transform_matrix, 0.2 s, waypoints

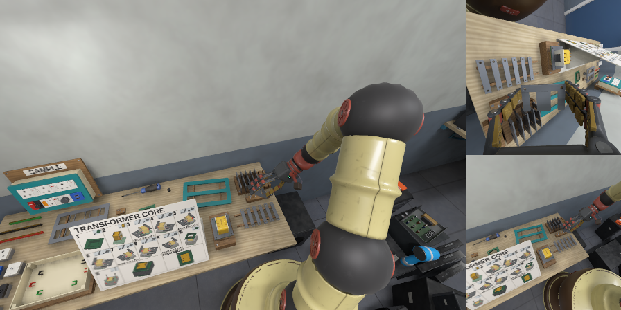R 450 -42 924, -2 68 -73, 4 73 68, 95. Base. Camera 53 171 1669, 64 -15 -75, -22 -97 0
matrix: -0.999 0.036 -0.021 0.450 0.012 0.732 0.681 -0.042 0.040 0.680 -0.732 0.924; gripper: 0.095
base: 0.000 0.000 0.000

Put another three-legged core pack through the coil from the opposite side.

matrix: -0.973 -0.230 -0.019 0.434 -0.199 0.798 0.569 -0.023 -0.116 0.557 -0.822 0.924; gripper: 0.092
base: 0.001 -0.001 0.000
